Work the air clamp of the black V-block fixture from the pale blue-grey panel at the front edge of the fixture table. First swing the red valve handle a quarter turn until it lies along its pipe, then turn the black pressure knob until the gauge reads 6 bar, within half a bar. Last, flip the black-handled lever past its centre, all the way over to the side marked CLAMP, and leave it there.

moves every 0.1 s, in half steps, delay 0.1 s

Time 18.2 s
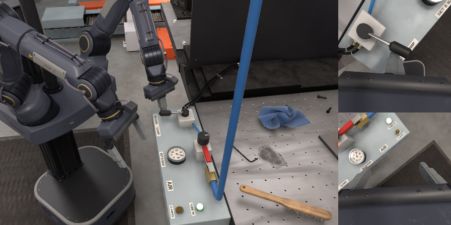C542 R476669397539590481457500410110e387593443 L497698472517597481425500434000e466597545

L512500469
L509502480
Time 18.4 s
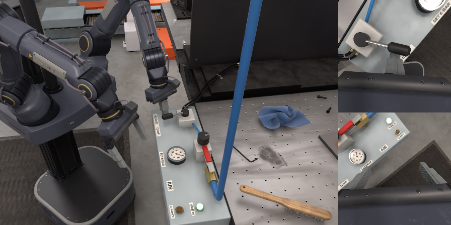C542 R476669397539590481457500410110e387593443 L498698468517597481425500434000e468599542

L505502490
hold
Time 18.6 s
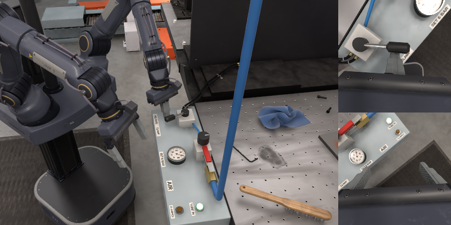C542 R476669397539590481457500410110e387593443 L500698466517597481425500434000e469600540

L499502501
hold
